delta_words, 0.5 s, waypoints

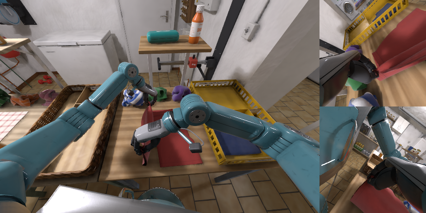R -58 374 129, -26 94 -21, -96 -26 -1, 0, tips 16 44 122, 23 55 125, 6 53 124. L -62 450 417, -16 99 -5, -95 -17 -27, 0, tips 17 -42 123, 22 -57 125, 5 -55 124. Base. Head 9 49. Camera 541, 0 75 66, 100 0 0

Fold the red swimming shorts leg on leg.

R right 82 down 4 away 7 cw 1 tipleft 4t504533480i496474486m499489494 L right 41 down 1 away 2 tipnear 1 tipleft 3t503464479i497526487m500511494 E499500
